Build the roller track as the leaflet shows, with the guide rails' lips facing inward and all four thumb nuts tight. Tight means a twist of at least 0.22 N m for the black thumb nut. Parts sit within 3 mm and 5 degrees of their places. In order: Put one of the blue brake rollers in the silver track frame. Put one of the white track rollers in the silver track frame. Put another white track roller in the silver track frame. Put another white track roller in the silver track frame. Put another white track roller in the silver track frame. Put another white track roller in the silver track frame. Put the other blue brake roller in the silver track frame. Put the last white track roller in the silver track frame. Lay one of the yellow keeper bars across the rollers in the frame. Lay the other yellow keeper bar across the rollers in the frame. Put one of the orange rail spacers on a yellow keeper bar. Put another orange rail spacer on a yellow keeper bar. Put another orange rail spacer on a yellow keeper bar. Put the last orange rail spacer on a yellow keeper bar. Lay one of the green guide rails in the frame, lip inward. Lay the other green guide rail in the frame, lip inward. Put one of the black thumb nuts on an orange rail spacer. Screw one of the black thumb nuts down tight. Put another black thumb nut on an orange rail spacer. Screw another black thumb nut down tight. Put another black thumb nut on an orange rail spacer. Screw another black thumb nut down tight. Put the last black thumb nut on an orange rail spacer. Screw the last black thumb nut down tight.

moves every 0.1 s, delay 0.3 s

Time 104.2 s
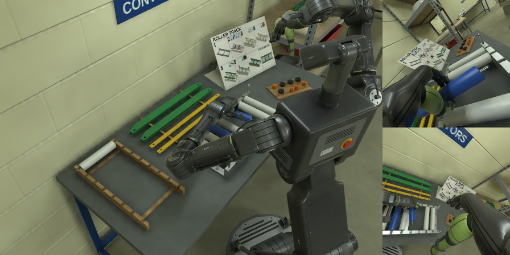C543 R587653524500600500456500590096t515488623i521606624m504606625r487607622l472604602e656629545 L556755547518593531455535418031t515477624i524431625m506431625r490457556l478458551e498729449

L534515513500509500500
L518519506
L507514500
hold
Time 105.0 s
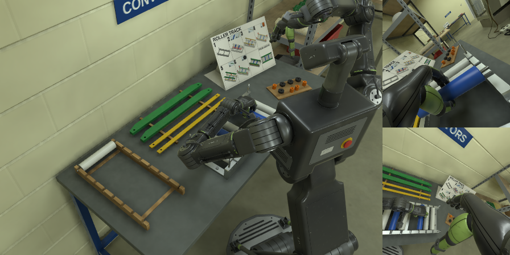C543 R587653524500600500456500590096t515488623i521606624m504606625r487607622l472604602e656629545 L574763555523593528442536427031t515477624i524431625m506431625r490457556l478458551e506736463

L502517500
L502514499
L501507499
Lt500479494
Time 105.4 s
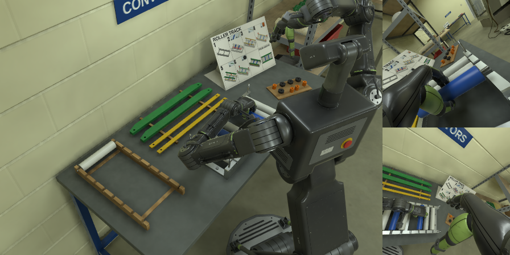C543 R587653524500600500456500590096t515488623i521606624m504606625r487607622l472604602e656629545 L574767555522593528441536428031t515477624i524431625m506431625r490457556l478458551e507737462

hold
hold
L500499499t500489498i499505499m500505499
Lt501500500i500501500m500501500
Lt500502500i500498500m500498500
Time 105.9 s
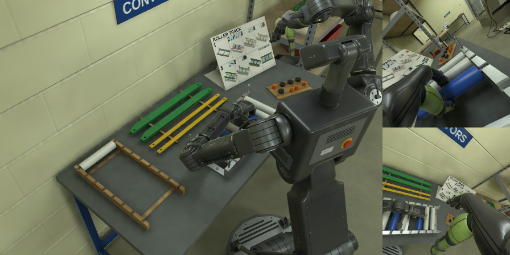C543 R587653524500600500456500590096t515488623i521606624m504606625r487607622l472604602e656629545 L574770555522593528441536428032t515478625i523430626m506430626r490457556l478458551e507738462

Lt500504500i500496500m500496500
Lt500505500i500494500m500494500r500501502l500501501
Lr500502506l501503503
Lt500501500i500498500r500501504l501502505
Lr500503504
L501493499r500501505l500500502
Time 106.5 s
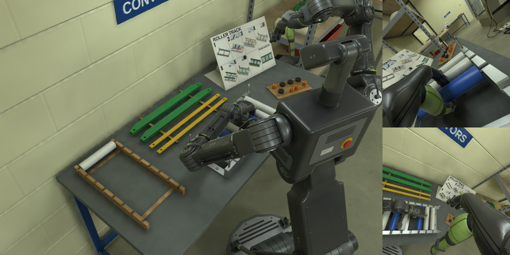C543 R587653524500600500456500590096t515488623i521606624m504606625r487607622l472604602e656629545 L574770555522593528441536428043t515483625i524424626m506424626r490458558l478460552e507738462

L499481497l500499503
L497466497r500499503
L495454497l500500502
L483455496499497500500r500500501l500500501
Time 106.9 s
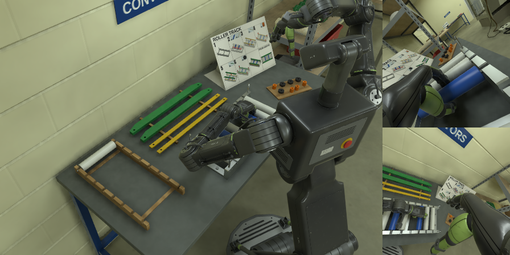C543 R587653524500600500456500590096t515488623i521606624m504606625r487607622l472604602e656629545 L573766555522593528441536428044t516482625i524424626m506424626r490460564l478461556e506737462

L463465494499491500500
L448479492499486501500l501500501
L442489491499485501500e479479467
L440496491498485501500
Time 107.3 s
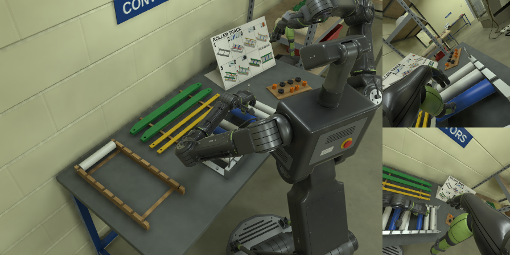C543 R587653524500600500456500590096t515488623i521606624m504606625r487607622l472604602e656629545 L568751554521593529444536425043t516482625i524424626m506424626r490460566l478460558e500729460

L439498491498485500500
L441499491499485500500
L440499491499485501500
L440499491498485501500
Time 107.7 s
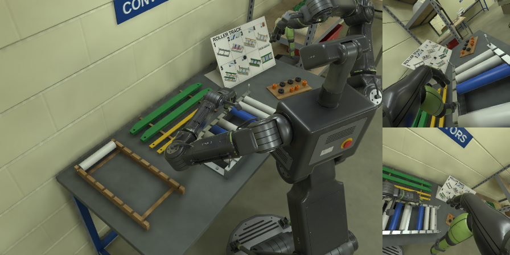C543 R587653524500600500456500590096t515488623i521606624m504606625r487607622l472604602e656629545 L542747549514594530462533414043t516482625i524424626m506424626r490460566l479460559e492720445

L440498490498485501500
L442499488498485501500
L441499487499485501500
L442499485499485500500
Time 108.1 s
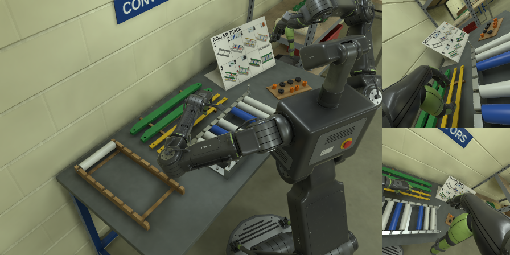C543 R587653524500600500456500590096t515488623i521606624m504606625r487607622l472604602e656629545 L515747545507595531482531407043t516482625i524424626m506424626r490460566l479460559e489713433

L443499483498485500500
L443499481498484501500
L443499480498484501500
L445499479498484500500
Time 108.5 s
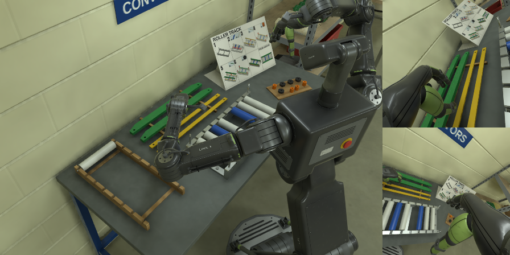C543 R587653524500600500456500590096t515488623i521606624m504606625r487607622l472604602e656630545 L489747539500596529503529404043t516482625i524424626m506424626r490460566l479460559e488706425

L445498477499484500500
L445498475499484500500
L445498473498484500500
L448499472498485500500
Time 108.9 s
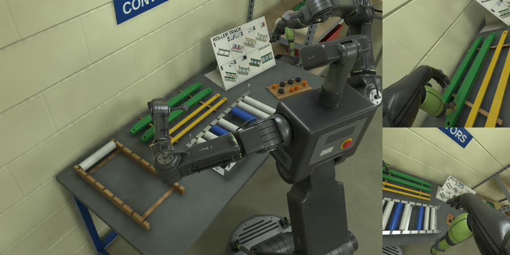C543 R587653524500600500456500590096t515488623i521606624m504606625r487607622l472604602e656630545 L461747528493596526529527408043t516482625i524424626m506424626r490460566l479460559e489701420

L448498470499485500500
L448498470499484500500
L448498470498484500500
L448500470498484500500
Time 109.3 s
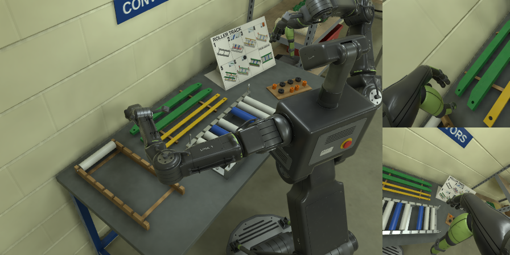C543 R587653524500600500456500590096t515488623i521606624m504606625r487607622l472604602e656630545 L440747517489597522547524415043t516482625i524424626m506424626r490460566l479460559e489698418

L448505470499483499500e498507514
L453514473499484500500
L461525478499488500500
L473533485499493500500
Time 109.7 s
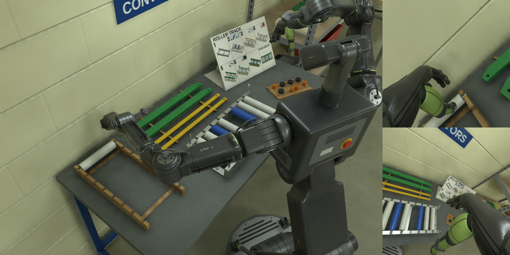C543 R587653524500600500456500590096t515488623i521606624m504606625r487607622l472604602e656630545 L414748502486598516569522431043t516482625i524424626m506424626r490460566l479460559e488700421

L486534492
L496525497
L501511500
hold
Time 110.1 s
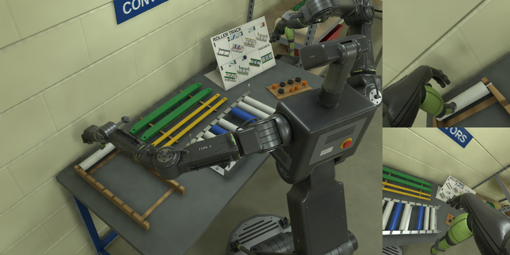C543 R587654524500600500456500590096t515488623i521606624m504606625r487607622l472604602e656629545 L401761494485598514577520439043t516482625i524424626m506424626r490460566l479460559e488707430

hold
hold
L502498500
L502500500
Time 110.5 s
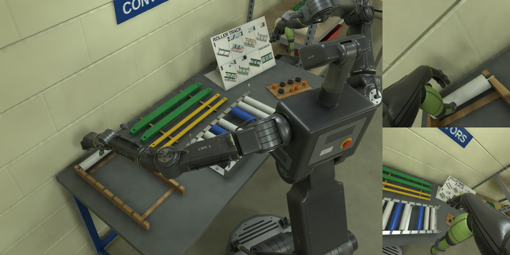C543 R587653524500600500456500590096t515488623i521606624m504606625r487607622l472604602e656629545 L400764494484598513576521439043t516482625i524424626m506424626r490460566l479460559e488709432

L502509501
L502520502
L501523502
L500520502500499501500
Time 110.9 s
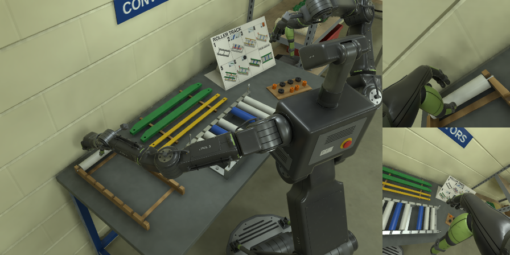C543 R587653524500600500456500590096t515488623i521606624m504606625r487607622l472604602e656629545 L400767495484598513576521439043t516482625i524424626m506424626r490460566l479460559e489710432

L500511501
hold
L502497499
hold
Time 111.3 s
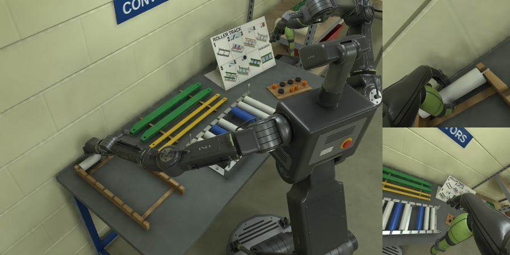C543 R587654524500600500456500590096t515488623i521606624m504606625r487607622l472604602e656629545 L400775496484598513577521439043t516482625i524424626m506424626r490460566l479460559e490715438

hold
hold
hold
L503498500
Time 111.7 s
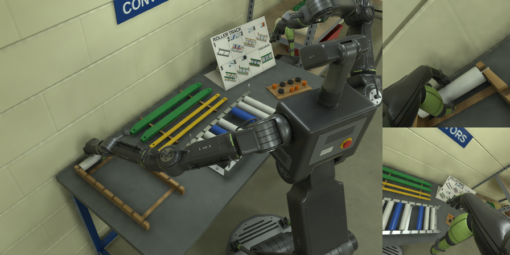C543 R587653524500600500456500590096t515488623i521606624m504606625r487607622l472604602e656629545 L400775495483598513577521440043t516482625i524424626m506424626r490460566l479460559e490715438

L504497500
hold
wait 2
Lt499494500i500506500m500506500
hold
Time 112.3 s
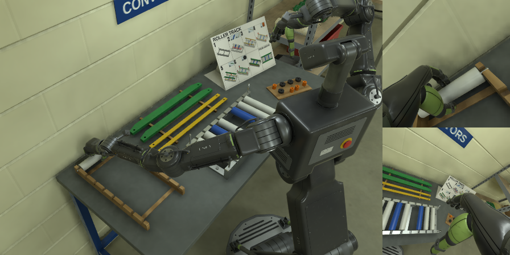C543 R587653524500600500456500590096t515488623i521606624m504606625r487607622l472604602e656629545 L400775496483598513577521440043t516482625i524424626m506424626r490460566l479460559e490714437

L502498500t500495500i500506500m500506500
Lt500499499i500502499m500502499
Lt501491498i500505499m500505498r500500499l500500499
Lt501483496i499508498m500508497r500500497l500500497
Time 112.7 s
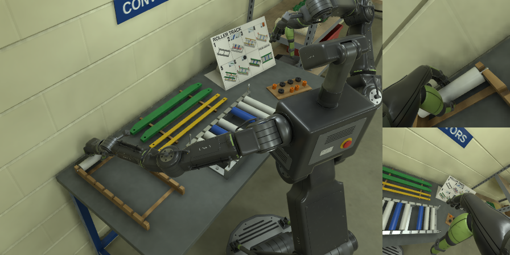C543 R587653524500600500456500590096t515488623i521606624m504606625r487607622l472604602e656629545 L400775496483598513577521440035t515479625i524429626m506429626r490460566l479460559e490714437

Lt502478495i499510498m500509497
Lr500500497l501500498
Li499510498m499510497r500500497l501499498
Ll501499498
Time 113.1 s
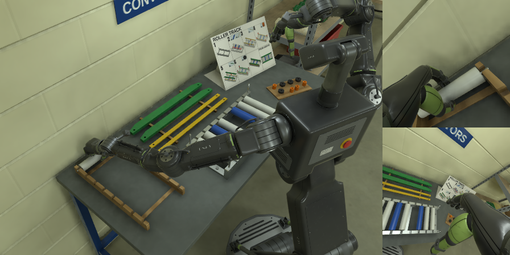C543 R587653524500600500456500590096t515488623i521606624m504606625r487607622l472604602e656629545 L400775496484598513577521440032t515477624i524430625m507429625r490460563l479460557e490714437

L502495499r500500497l500500498
L502485499l500500498
L503473499r500499497l500500498
L505459500
L510453501500501500500l500499498
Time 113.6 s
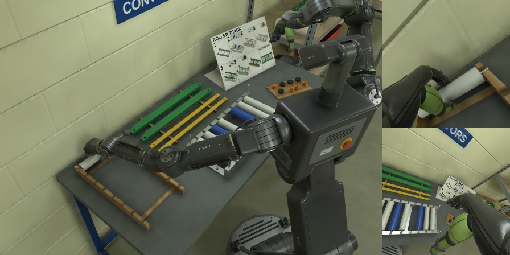C543 R587653524500600500456500590096t515488623i521606624m504606625r487607622l472604602e656629545 L400772496484598513577521440032t515477624i524430625m506430625r490460559l479460553e489713436

L518462503500504500500r499499498
L525478505500507500500
L528487507500508499500
L526488507500507499500r500498499
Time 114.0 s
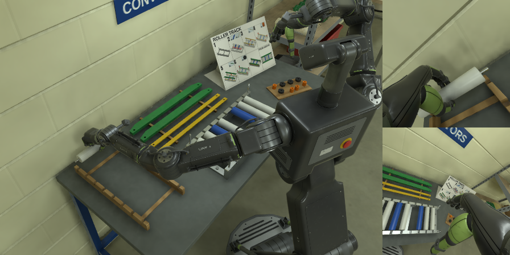C543 R587653524500600500456500590096t515488623i521606624m504606625r487607622l472604602e656629545 L404757496483598513575521438032t515477624i524430625m506430625r490459557l479459551e488705427

L517492504
L507496501500502500500
hold
hold
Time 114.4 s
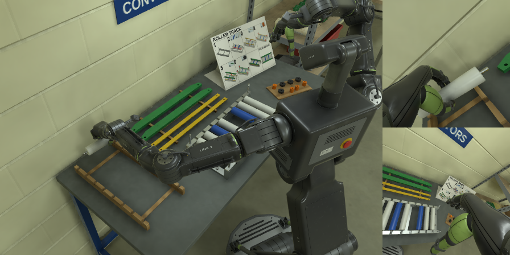C543 R587653524500600500456500590096t515488623i521606624m504606625r487607622l472604602e656629545 L413753499485598515570521431032t515477624i524430625m506430625r490457556l478459551e488701420

hold
hold
Le501506501
Le502511501
Le503514502
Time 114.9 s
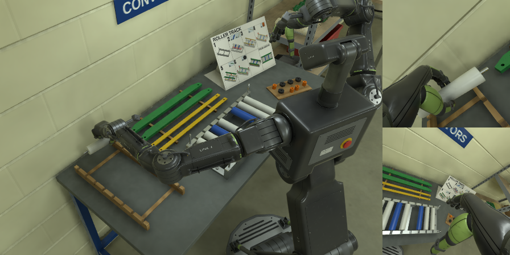C543 R587653524500600500456500590096t515488623i521606624m504606625r487607622l472604602e656629545 L413753499486598515569520430032t515477624i524430625m506430625r490457556l478459551e488701420

Le504515502
Le503515504
Le504516504
Le503514505
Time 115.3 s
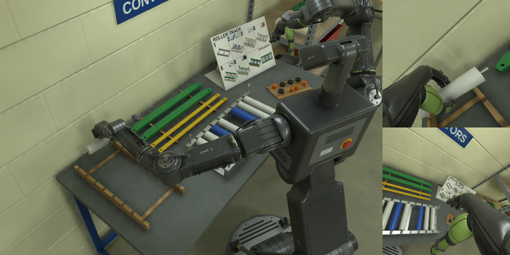C543 R587653524500600500456500590096t515488623i521606624m504606625r487607622l472604602e656630545 L413753499486598515569521430032t515477624i524430625m506430625r490457556l478459551e490706421

hold
hold
L502497499
hold
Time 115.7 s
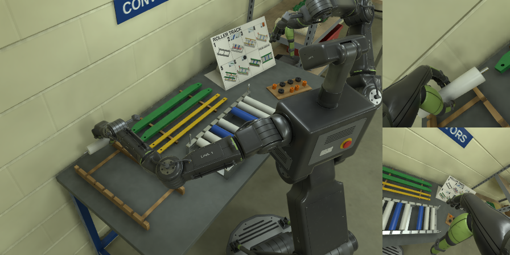C543 R587653524500600500456500590096t515488623i521606624m504606625r487607622l472604602e656630545 L414753499486598515569520430032t515477624i524430625m506430625r490457556l478459551e491711422

hold
L514497503500503500500
L526496506500507500500
L531496507500509500500
L533496507500509500500
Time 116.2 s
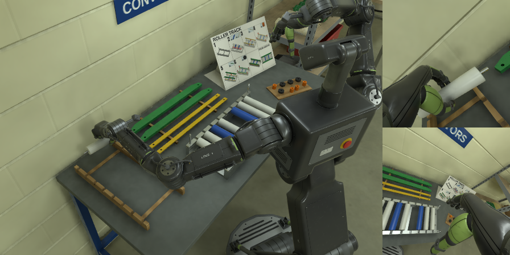C543 R587653524500600500456500590096t515488623i521606624m504606625r487607622l472604602e656630545 L416753500486598515568520429032t515477624i524430625m506430625r490457556l478459551e491710421

L543497510500511500500
L554498514500514499500
L559498515500516499500
L560497515500517500500
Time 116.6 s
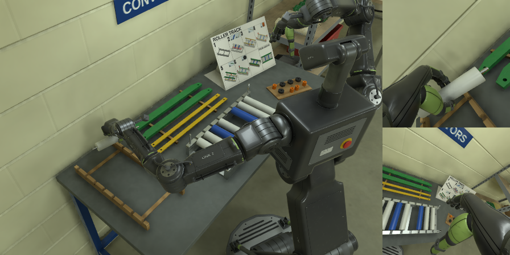C543 R587653524500600500456500590096t515488623i521606624m504606625r487607622l472604602e656630545 L427752503487598516559520422032t515477624i524430625m506430625r490457556l478459551e492705414

L561498515500517500500
L560499515500516499500
L560498516500516499500
L560498516500516499500
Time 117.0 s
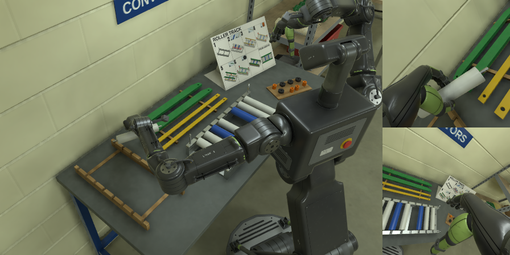C543 R587653524500600500456500590096t515488623i521606624m504606625r487607622l472604602e656630545 L452752510492598518539520410032t515477624i524430625m506430625r490457556l478459551e492698410

L559498515500516499500
L559497515500517500500
L559497516500517500500
L558498517499516500500
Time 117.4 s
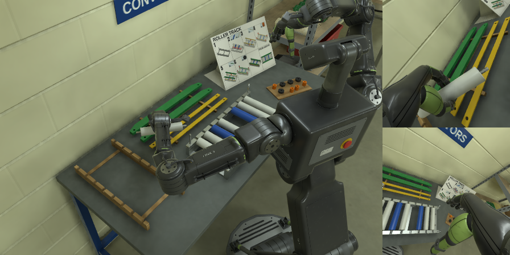C543 R587653524500600500456500590096t515488623i521606624m504606625r487607622l472604602e656630545 L481752519498598519514519403032t515477624i524430625m506430625r490457556l478459551e492704411

L560499517499516500500
L559499517500516500500
L561498516500516499500
L560498516500516499500
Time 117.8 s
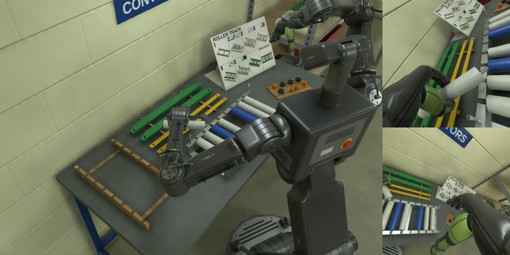C543 R587653524500600500456500590096t515488623i521606624m504606625r487607622l472604602e656630545 L506752526502598518489518402032t515477624i524430625m506430625r490457556l478459551e493716420

L559498516500516500500
L559498516500516500500
L559500515500516500500
L558502515500516500500
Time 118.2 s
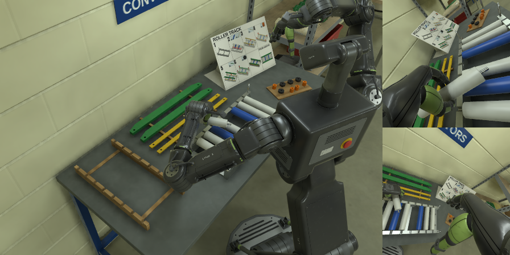C543 R587653524500600500456500590096t515488623i521606624m504606625r487607622l472604602e656629545 L532752534507598517466518408032t515477624i524430625m506430625r490457556l478459551e497728435

L555507515500516500500
L551513514500515500500
L535519508500509500500
L518521503t501479494i498511497m500509497
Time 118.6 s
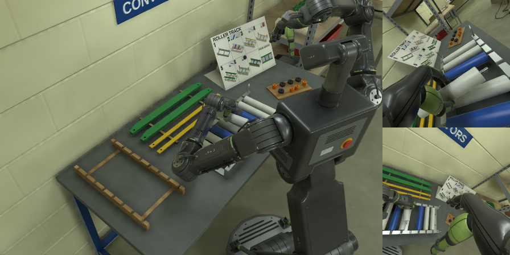C543 R587653524500600500456500590096t515488623i521606624m504606625r487607622l472604602e656629545 L553753541509598515448517417032t515477624i524430625m506430625r490457556l478459551e504736453

L506514499
hold
hold
hold
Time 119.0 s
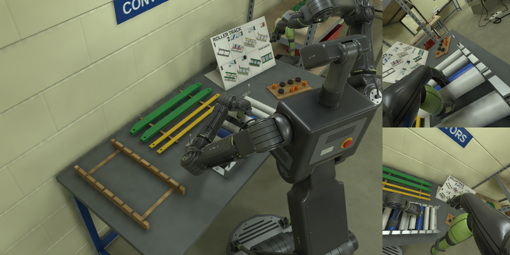C543 R587654524500600500456500590096t515488623i521606624m504606625r487607622l472604602e656629545 L566762544511599513438517423032t515477624i523430625m506430625r490457556l478459551e509741458

hold
hold
L500499499
hold
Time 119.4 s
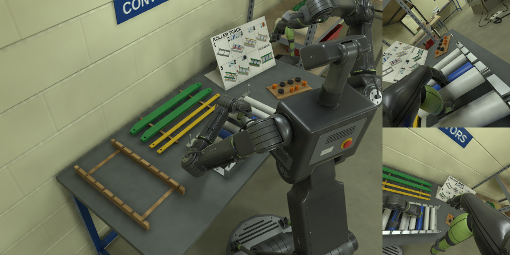C543 R587653524500600500456500590096t515488623i521606624m504606625r487607622l472604602e656629545 L566762544511598513439517423032t515477624i523430625m506430625r490457556l478459551e509741458

L500499499
hold
hold
hold
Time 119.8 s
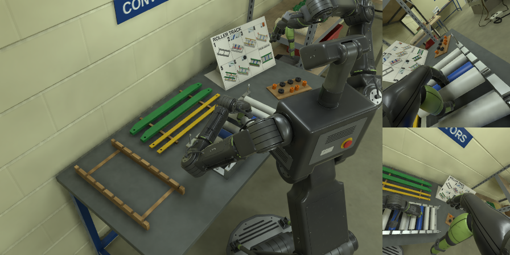C543 R587653524500600500456500590096t515488623i521606624m504606625r487607622l472604602e656629545 L565763544511598513439517423032t514477624i523430625m506430625r490457556l478459551e509741457

L502506499
L502513499501500501500
L502515499
L501513499
L501507499
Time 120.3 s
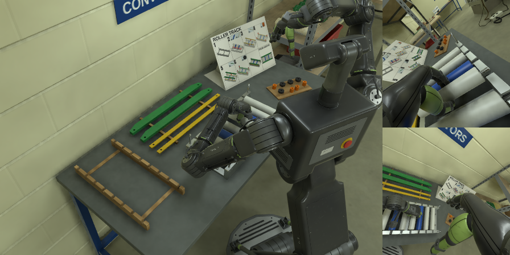C543 R587653524500600500456500590096t515488623i521606624m504606625r487607622l472604602e656629545 L565766544510598514439517423032t514477624i523430625m506430625r490457556l478459551e510742456

hold
hold
Rt500505501i500495501m500494500r500494500l500496502 L501502499t501485496i500508498m500506498
Rt500511501i500488501m500488500r500488500l500491505 Lt500495499i500503499m500502499
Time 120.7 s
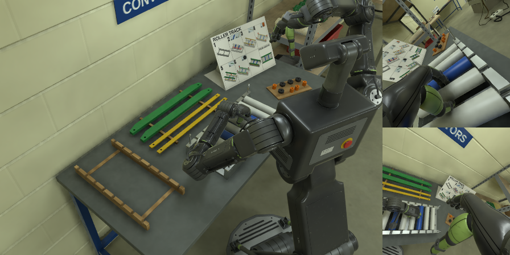C543 R587653524500600500456500590096t515488623i521606624m504606625r487607622l472604602e656629545 L566769544510598514439518423032t514477624i523430625m506430625r490457556l478459551e510743455

Rt500512501i500486501m500488500r500488500l500493504 Lt500501500i500499500m500499500
Rt500513500i500489500m500488500r500488500l501494503 Lt500503500i499496500m500496500
Rt500512500i500489500m500488500r500488500l501490503 Lt500503500i500496500m500496500
Rt500512500i500489500m500488500r500488500l500489502 Li500497500
Rt500512500i500489500m500488500r500488500l500488501 Lt500503500m500496501
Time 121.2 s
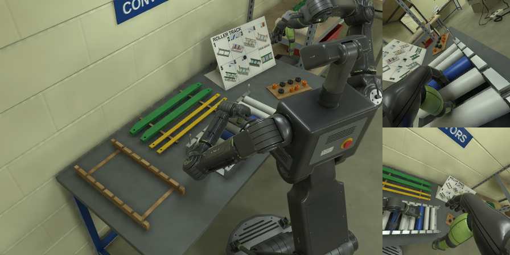C543 R587653524500600500456500590078t515500624i521592626m504594625r488594622l472597606e656629545 L566769544510598514439517423034t514479624i523429625m506430625r490457556l478459551e510743456

Rt500511500i500488500m500488500r500488500l500488500 Lt500504500m500495501
Rt500509500i500495500m500495500r500495500l500495500
Rt500502500i500495500m500495500r500495500l500495500 Lt501504499m500494501
Rt500502500l500497500 Lt501505499
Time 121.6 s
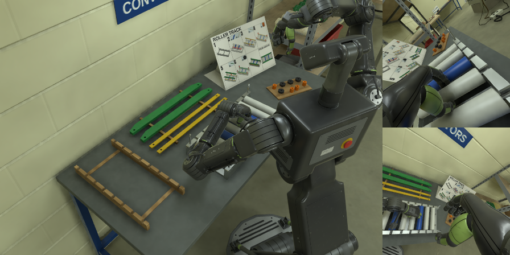C543 R587653524500600500456500590048t515515624i521578626m504578625r488578622l473582609e656629545 L566769544510598514439517423037t514479624i523426625m506429625r490457556l478459551e510743456

Rt500503499i500496499r500498500l500497500 Lm500494501
Rt501513497i500493498m500496499 L499502498
Rt500501500i500501500m500499500 L499496498t501506500m500494501
Ri500503501m500501500 L498487497
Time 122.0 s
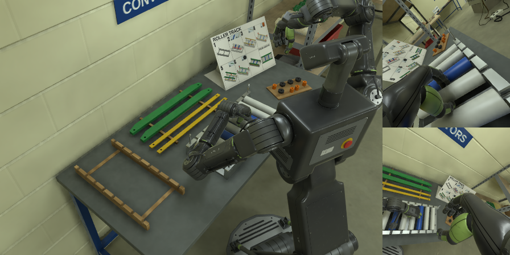C543 R587653524500600500456500590035t515521624i521571625m504572625r488572622l472575609e656629545 L566768544510598515439518423039t514480624i523426625m506426625r490457556l478459551e510743456

L499476497m500499500
L501468498t500501501m500503500r500501501l500500501
L501469499t500497501m500504500r500502504l500501503
L501475499
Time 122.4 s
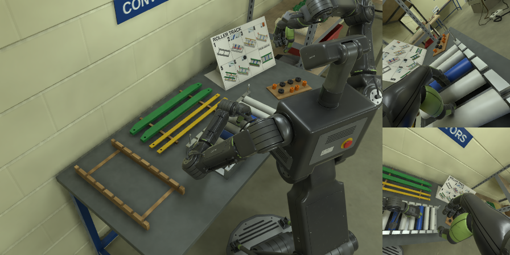C543 R587654524500600500456500590032t515524624i521571625m504571625r488572622l472574609e656629545 L565765544510598514439517423046t515485624i523426625m506421626r490457556l478459551e509741457

L501486499t500497500r500501506l501502505
Lr500501505l500500503
Lr500501504l500500503
Lr500500502l500500502
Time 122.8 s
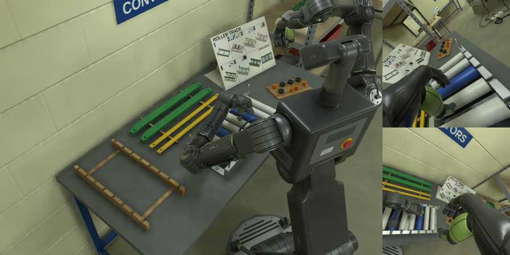C543 R587653524500600500456500590034t515523624i521571626m504572625r488572622l472574609e656629545 L565753543510598514439518423042t515483625i523426625m506425626r490459560l478460554e507738460

Lr500500502
Ll500500501
R502499499 Ll501500501
R502498498
hold
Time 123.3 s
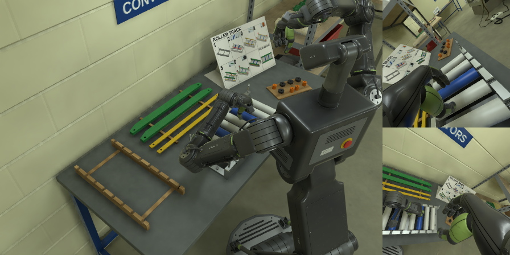C543 R587653524500600500456500590034t515523624i521571626m504572625r488572622l472574609e656629545 L565753543510598514439517423041t515481624i523426625m506425626r490460566l478460558e507738460

Ll500501501
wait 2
Lt500501500i500498500m500501499
Lt500507501i499490502m499510495
Lt500518501i496480501m499523480
Lt500525499i494478499m500528461
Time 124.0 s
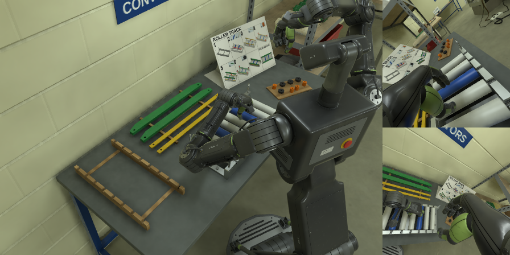C543 R587653524500600500456500590034t515523624i521571626m504572625r488572622l472574609e656629545 L565753543510598514439517423041t515482624i523425625m506425625r490460566l479461560e507738460

Lt500523498i494480497m501519457
Lm501506473
Lm501501490
Li499499500m500500497
